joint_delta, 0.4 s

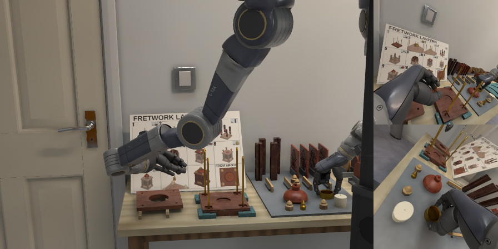R joints 37 -8 8 83 39 -78 -100, 310 -289 20, 0 0 -100, 70 71 0, 24, tips 15 19 124, 16 73 125, 6 44 67, -10 40 59, -21 39 54. L joints 21 39 11 23 62 -94 -60, 501 167 146, -36 -79 -49, -83 51 -22, 11, tips 15 -34 124, 21 -60 126, 4 -60 125, -12 -60 122, -28 -62 109. Torso joints 770. Base. Camera -661 887 581, 82 -53 -21, -54 -84 -3

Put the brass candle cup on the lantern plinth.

R487484484570495476557485t501518496i502482496m500501496r499502497l500502497 L500500500500500500500499t500500500i500500500m500500500r500500500l500500500 B500500500
